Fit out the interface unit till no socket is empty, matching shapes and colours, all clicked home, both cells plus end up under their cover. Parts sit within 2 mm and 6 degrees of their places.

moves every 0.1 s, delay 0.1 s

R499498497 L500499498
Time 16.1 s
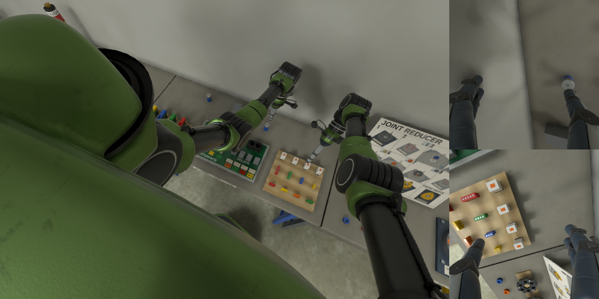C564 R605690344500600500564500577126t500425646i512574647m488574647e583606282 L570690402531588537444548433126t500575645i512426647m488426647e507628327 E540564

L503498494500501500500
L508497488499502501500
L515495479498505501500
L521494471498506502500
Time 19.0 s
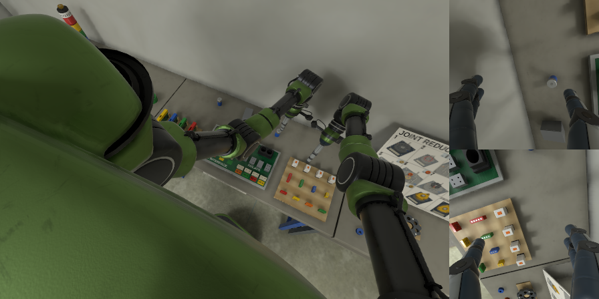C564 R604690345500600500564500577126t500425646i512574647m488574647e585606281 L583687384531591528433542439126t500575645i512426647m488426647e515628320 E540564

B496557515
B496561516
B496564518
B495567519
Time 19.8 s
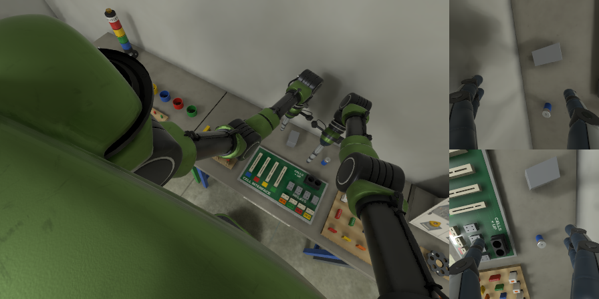C564 R605690344500600500564500577126t500425646i512574647m488574647e587606279 L583687383531591528433542439126t500575645i512426647m488426647e517628318 E540564

B495566518
B496562517
B496558516
B496554515
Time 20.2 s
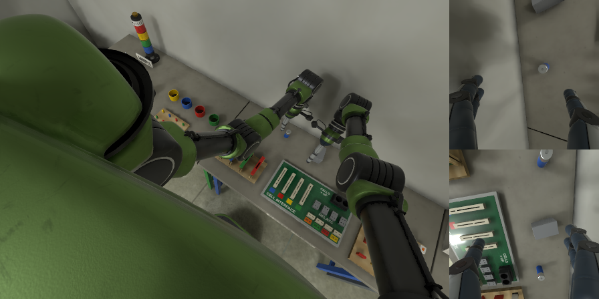C564 R605690344500600500564500577126t500425646i512574647m488574647e587606279 L584687383532591528433542439126t500575645i512426647m488426647e517628318 E540564

B497548513
B498541511
B498534509
B498527507
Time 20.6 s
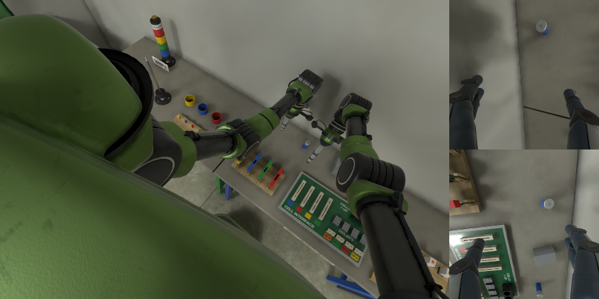C564 R605690344500600500564500577126t500425646i512574647m488574647e586606280 L584687383532591527433542439126t500575645i512426647m488426647e516628318 E540564

B499519505
B500510503
hold
hold
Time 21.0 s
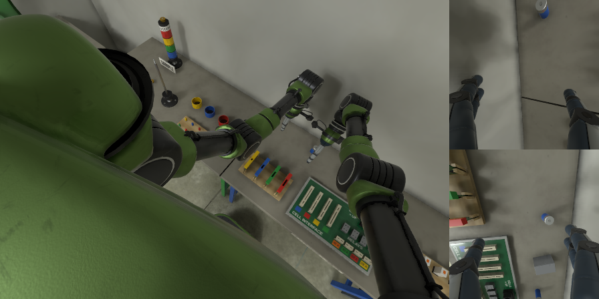C564 R606690344500600500564500577126t500425646i512574647m488574647e585606281 L584687383532591528433542439126t500575645i512426647m488426647e515628320 E540564

hold
hold
hold
hold
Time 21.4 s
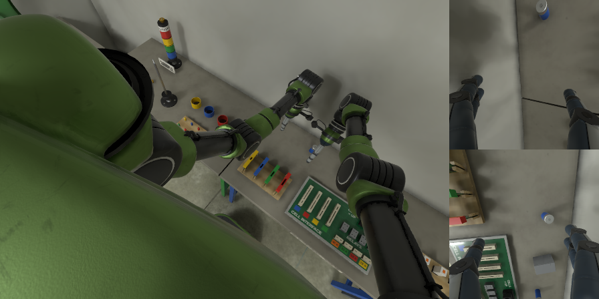C564 R604690344500600500564500577126t500425646i512574647m488574647e583606283 L583687384531591528433542439126t500575645i512426647m488426647e512628321 E540564

hold
hold
hold
R503503497503507500500t500503500i500497500m500497500 L497497496501499498500
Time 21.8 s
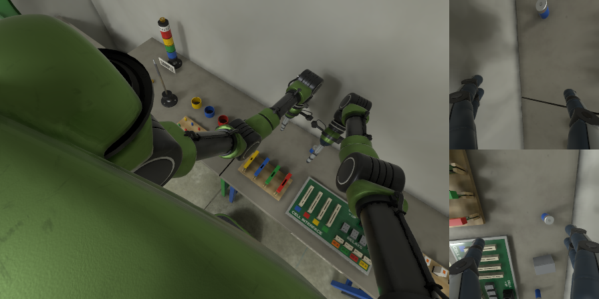C564 R605690344500600500564500577126t500425646i512574647m488574647e583606282 L583687383531591528433542439126t500575645i512426647m488426647e513628320 E540564

R506508497506515499500t500511500i500489500m500489500 L492494493503498495500
R510512494509525500500t500512500i500489500m500489500 L485488489505497491500
R514512490510533500500t500511499i500490499m500490499 L480481486508496487500
R520509480510539502500t500511499i500490499m500490499 L473474482509495484500
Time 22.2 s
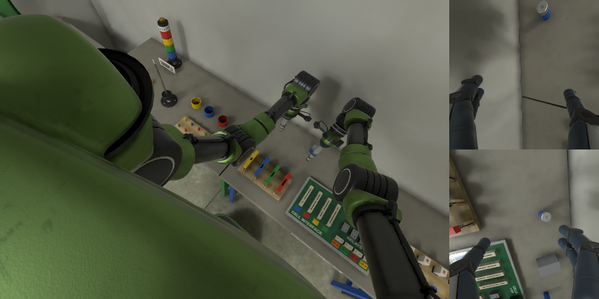C564 R607693344501600506576495564109t500436646i512563647m488563647e583612277 L581685382536588531437548439126t500575645i512426647m488426647e509632317 E540564

R526505470508543504500t500511500i500489500m500489500 L467468479510494483500
R534499459505544506500t500512500i500488500m500488500 L459461477510493482500
R540494452501543507500t500512500i500487500m500487500 L453456477510492483500
R546492448498540507500t500512500i500488500m500488500 L448454480509492484500
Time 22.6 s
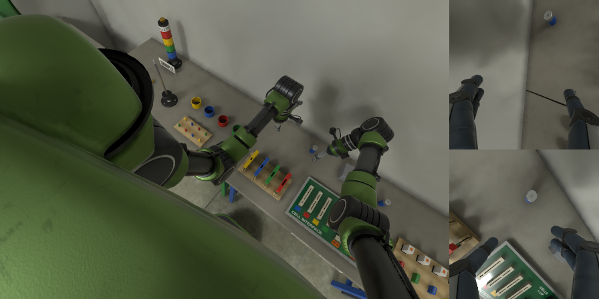C564 R616695335502599513597495522082t500450645i512549647m488549647e585628261 L571674376549576543451565441126t500575645i512426647m488426647e495644306 E540564

R549491447497537507500t500512500i500488500m500488500 L445454483509491485500
R550492447496533506500t500512500i500488500m500488500 L443455488508490486500
R550492447495531506500t500512500i500488500m500488500 L441457493508489488500
R548494446494529505500t500512500i500488500m500488500 L439461499507488490500
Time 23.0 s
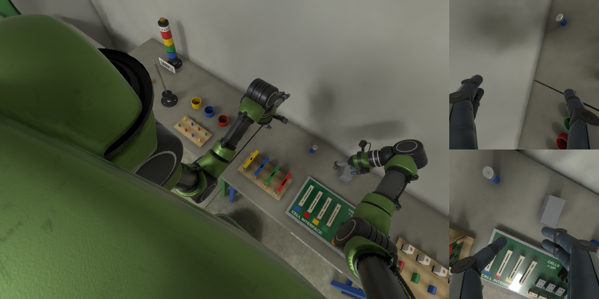C564 R632692318499600510598503481052t500465646i512534647m488534647e589634249 L553659372556562555469577444126t500575645i512426647m488426647e479650294 E540564

R548494445493528505500t500512500i500488500m500488500 L438465505506486491500
R545495443493527505500t500503499i500498499m500498499 L436471512505484493500
R543495442492526505500t500512496i500490497m500490497 L435477519505483495500
R540496440492525504500t500502500i500498500m500498500 L435485524504483497500
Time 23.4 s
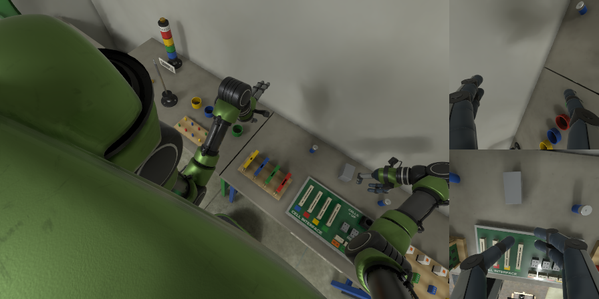C564 R647690301495600504587506451031t500476645i512524646m488524646e595635241 L533648374552553567485583446126t500575645i512426647m488426647e471652285 E540564

R537498439492525504500t500510497i500492498m500492498 L436492528502483499500
R534499436492525505500t500499502i500500502m500500502 L436500530501482501500
R532501435492525505500t500504500i500497500m500497500 L436507532499482503500
R531503434492525505500t500512495i500490497m500490497 L436514532498483505500
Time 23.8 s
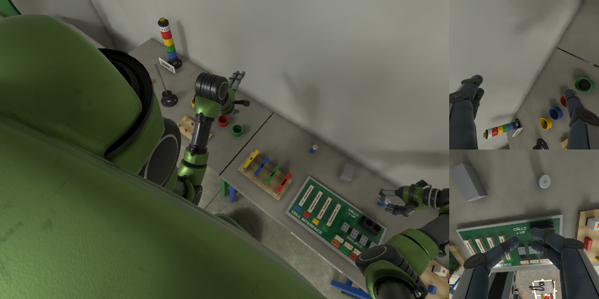C564 R659690281489599497570506428019t500483644i512519646m488519646e599635233 L513646384539551577497584446126t500575645i512426647m488426647e468652284 E540564

R531504434493526503500t500497501i500500501m500500501 L437519531497484506500
R530506434494528502500 L439525528496486507500
R529507433494530500500 L441529524494487509500
R528510433495532499500 L447533518493489510500
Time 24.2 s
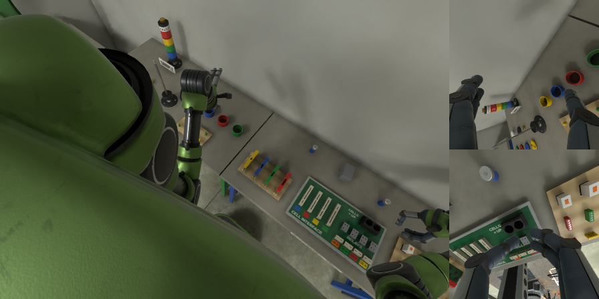C564 R669692260483598494545502411019t500482645i512517647m488517647e603635224 L492652394523555580501582443126t500575645i512426647m488426647e468652286 E540564

R526512432495533498500 L453533514492491511500
R523515432495533497500i500501500m500501500 L463530512495493510500
R520517432495533496500 L472523512498495508500
R517519432495534495500 L482514509
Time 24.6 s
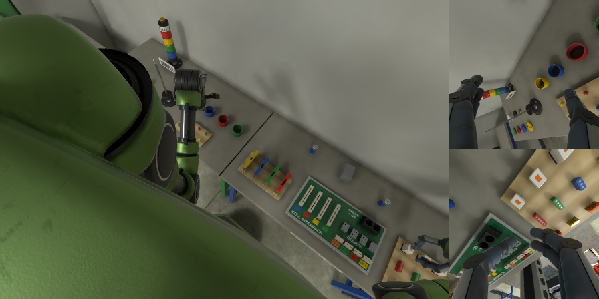C564 R678696238482598495510497401022t500480645i512519647m488519647e604636215 L478663399509563577498578437126t500575645i512426647m488426647e467652289 E540564

R515520432496535494500 L490506505501498503500
R512521432496535493500
R509521433496534492500
R505520436496532492500
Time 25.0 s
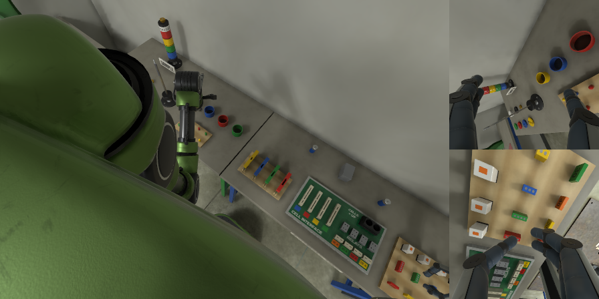C564 R683703216487599497471493404022t500480645i512519647m488519647e600639207 L474665401504562578496578438126t500575645i512426647m488426647e467652290 E540564

R502518442496529492500
R500514452497524493500
R499511462497519494500
R498506476498512496500
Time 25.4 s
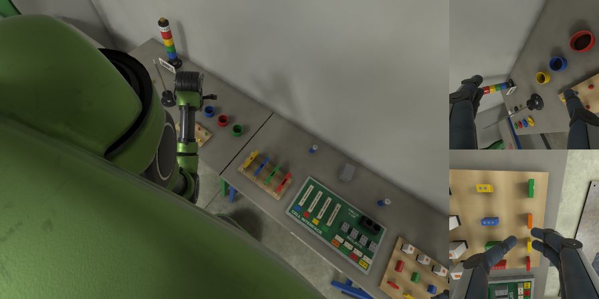C564 R684709198493600496442493419022t500480645i512519647m488519647e594642201 L475665401504562578496578438126t500575645i512426647m488426647e467652290 E540564

hold
hold
hold
hold
